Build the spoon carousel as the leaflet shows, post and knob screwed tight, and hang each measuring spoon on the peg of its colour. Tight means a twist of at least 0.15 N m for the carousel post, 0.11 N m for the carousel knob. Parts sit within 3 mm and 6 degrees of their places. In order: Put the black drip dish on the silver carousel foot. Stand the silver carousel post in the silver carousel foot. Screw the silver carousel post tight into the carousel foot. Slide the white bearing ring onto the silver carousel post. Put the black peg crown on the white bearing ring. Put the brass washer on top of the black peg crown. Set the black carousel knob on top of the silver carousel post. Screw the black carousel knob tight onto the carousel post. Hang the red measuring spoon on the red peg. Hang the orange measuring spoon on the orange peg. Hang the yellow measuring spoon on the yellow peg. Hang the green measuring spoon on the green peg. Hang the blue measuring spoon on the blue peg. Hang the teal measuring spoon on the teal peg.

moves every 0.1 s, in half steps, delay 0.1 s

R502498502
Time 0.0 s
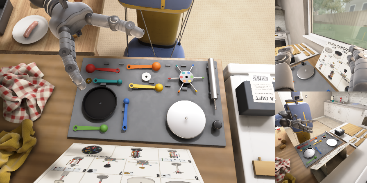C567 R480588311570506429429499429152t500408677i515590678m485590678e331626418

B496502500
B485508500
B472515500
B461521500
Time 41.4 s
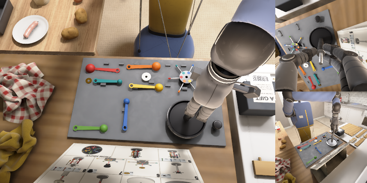C567 R538624292500600500456500410015t500477677i515514678m485514678e471534380

R502498502500492500500t500495500i500508500m500508500
R502496502500456500500t500496500i500510500m500510500
R504496504500418500500t500499500e517480512
R504498504500402500500t500502500i500504500
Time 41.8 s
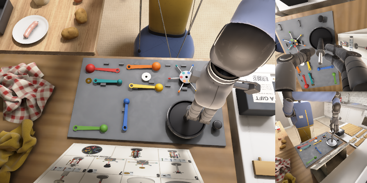C567 R537624292500600500479500402028t500472677i515522678m485522678e471533380

R502498502498402500500e520476514
R502498502498402500500
R502496504500402500500
R502496502500402500500e524474517
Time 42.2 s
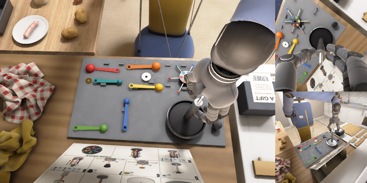C567 R538624292500600500560500420028t500474677i515524678m485525678e476525385

R504498502500402500500
R504496504500402500500
R502496502500402500500e522474520
R500498502500402500500
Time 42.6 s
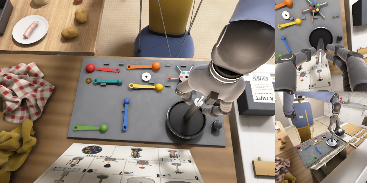C567 R538624292500600500597500474028t500474677i515524678m485525678e479519389

R502496504498402500500
R502496502498402498500e523476522
R500496502500402498500
R502498502500402500500
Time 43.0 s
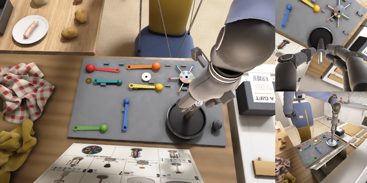C567 R538624292500600500588500548028t500474677i515524678m485525678e485512395

R502498502500402500500
R502496502498402500500
R502498504498404500500e530482519
R500496502500404500500
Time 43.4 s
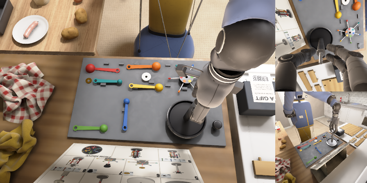C567 R538624293500600500530500595028t500474677i515524678m485525678e491508400

R500496502500406498500e510498503
R500498502500408498500e493506495
R498498502500408500500e493508493
R500498502498406500500e497508492
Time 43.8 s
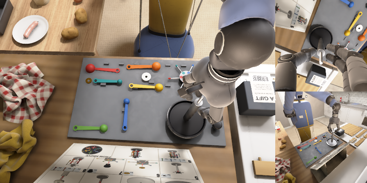C567 R537624293500600501459500591028t500474677i515524678m485525678e495505402

R502496502498406500500e499506494
R502496502500406500500e503508492
R502498500500406500500e503508490
R502500500500406500500e501508490
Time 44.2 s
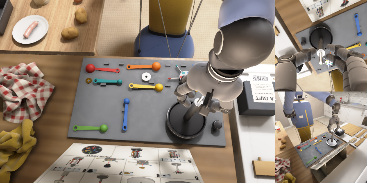C567 R537624293500600500409500541028t500474677i515524678m485525678e494505402

R502498502500406500500e501508492
R502496502500408500500e501508494
R502496502498408500500e501508494
R502498502498406500500e501508492
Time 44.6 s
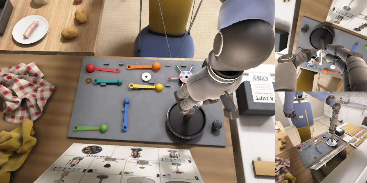C567 R537624292500600500405500470028t500474677i515524678m485525678e494505402

R502498502500406502500e503508492
R502498502500422502500e503508492
R504498502500458500500
hold
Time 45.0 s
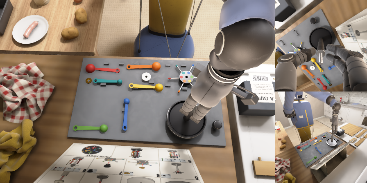C567 R538624292500600500440500420028t500474677i515524678m485525678e495505402

hold
hold
R502498502500502500500t500505500i500496500m500496500
Re495512489
R500498502500502500500t500505500i500496500m500496500
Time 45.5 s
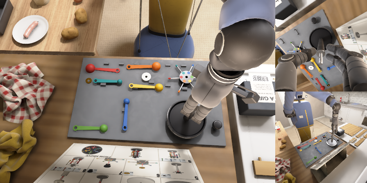C567 R538624292500600500441500419024t500476677i515523678m485523678e495505402

R500498502t500499500i500496500m500496500
Ri500496500m500496500
Rt500500499i500496500m500496500
Ri500496500m500496500
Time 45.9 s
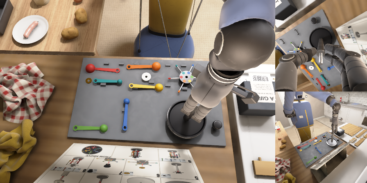C567 R538624292500600500440500420020t500476677i515518678m485519678e493506401

Ri500496500m500496500
Ri500496500m500496500
R502498502500506500500i500495500m500495500
R502498502500536500500i500495500m500501500e484518480
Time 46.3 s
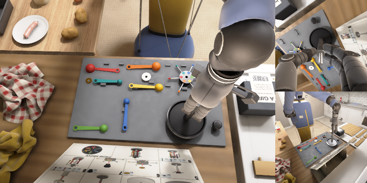C567 R538624292500600500440500420016t500476676i515514678m485515678e493506401

R500498504500566500500i500495500
R500500504500584500500t500503499i500499499m500496498
R500498504500594502500t500506498i500497498m500492498
R500498504500598502500t500510497i500495497m500490497
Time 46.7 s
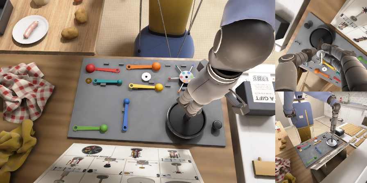C567 R537624292500600500408500461014t500477676i515511678m485516678e488509398

R502498504500598500500
R503498506500598500500m500492497
R503498506502600500500
R502498504502600500500t500508497
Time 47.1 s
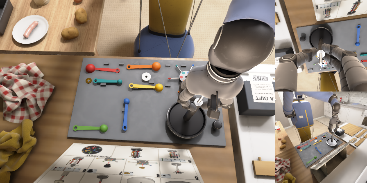C567 R537624292500600500406500534012t500478676i515511677m485515678e482514393

R505498506500600502500
R505498506500596502500
R504498504500586500500e494530479
R504498504500586500500
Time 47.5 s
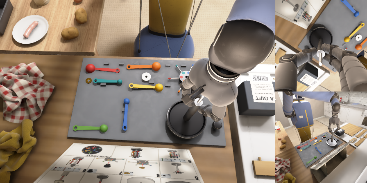C567 R537624292500600500461500592012t500478676i515510677m485514678e476522387

R506498503500590500500
R506500503502596500500
R506500503502598500500
R506498501500598500500e497532478
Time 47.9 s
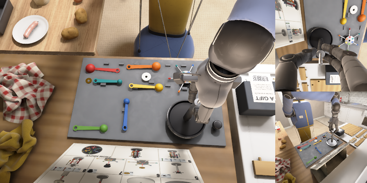C567 R537624293500600500522500597012t500478676i515510677m485514678e473527384

R506500501500600500500
R506500501500600500500
R504500500502596500500e504530481
R504500500502594502500e509518491
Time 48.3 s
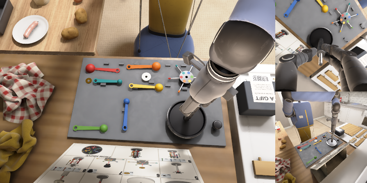C567 R538624293501600500583500555012t500478676i515510677m485514678e470534380

R504500500500594502500e509510493
R504500500500594500500e507508495
R504500500500594500500e506508495
R502500500500594500500e507508493
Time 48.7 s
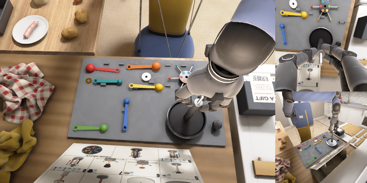C567 R538624293500600500599500487012t500478676i515510677m485514678e470535379

R502500498500596500500e506506495
R502500500498594502500e506506497
R500500500498594502500e506506495
R500500500500594500500e504506496
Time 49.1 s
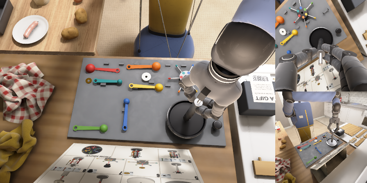C567 R538624292500600500566500425012t500478676i515510677m485514678e470535379

R500500500500594500500e504506498
R498500500500594500500e504506498
R498500502500568500500
R500500502500530500500
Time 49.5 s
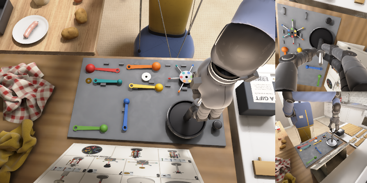C567 R538624292500600500502500400012t500478676i515510677m485514678e470535379

hold
hold
R500498502t500506498i500497499m500494498e508496501
R500498502500502500500t500502500i500499500m500498500e511490505
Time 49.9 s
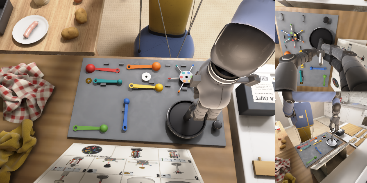C567 R538624292501600500494500400012t500478676i515510677m485514678e470536379

Rt500499500i500501500m500501500
Rt500498500i500502500m500502500
Rt500496500i500504500m500503500
R500500502498492502500t500495500i500506500m500505500
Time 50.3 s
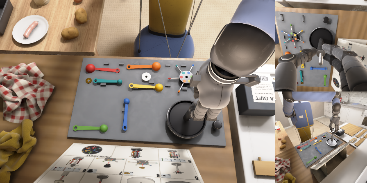C567 R538624292501600500493500400016t500476676i515512677m485516678e471534380

R500498502498456502500t500495500i500513500m500509500
R502496504500418500500t500498500i500513500m500507500
R504496504500402500500t500502501i500508501e519478512
R504498502500402500500i500502501
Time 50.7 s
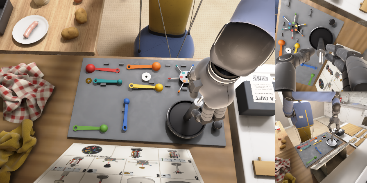C567 R538624292500600500535500406030t500471676i515525678m485524678e471532381

R504496502500402500500t500502500e522474516
R502498502500402500500
R502496502500402500500
R502498504500402500500e522474518
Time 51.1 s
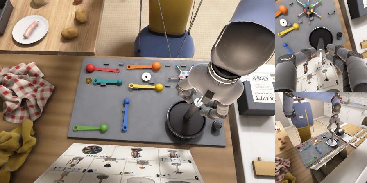C567 R538625292500600500594500466028t500474676i515525678m485525678e477523386

R502498504500402500500
R502496502500402500500
R502496502500404498500e525474521
R502498502498402498500
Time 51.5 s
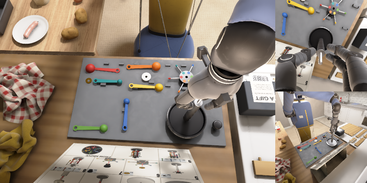C567 R538625292500600501595500531029t500474676i515525678m485525678e481518390

R500496504498402500500
R502496504500404500500
R502496502500402500500
R502498502498402500500
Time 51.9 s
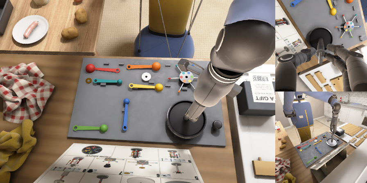C567 R538624293500600501548499588029t500474676i515525678m485525678e486511396

R502498502498402498500e528482519
R502496502500402498500
R500496502500404500500
R500498502500406500500e512498503
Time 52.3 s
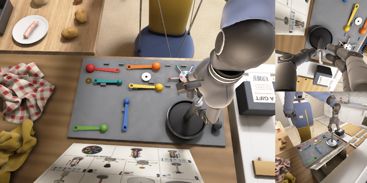C567 R538624293500600500475499597029t500474676i515525678m485525678e493506401

R500498502500406498500e497504494
R500498500498408498500e495506493
R500498500498408500500e497508492
R502496502500408500500e499508492
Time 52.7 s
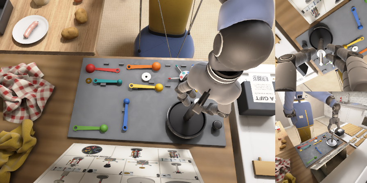C567 R537625292500600500417500556029t500474676i515525678m485525678e495505402

R502496502500406500500e501508492
R502498502500406500500e501508492
R502498502500408500500e501508492
R502498500500406500500e503508492
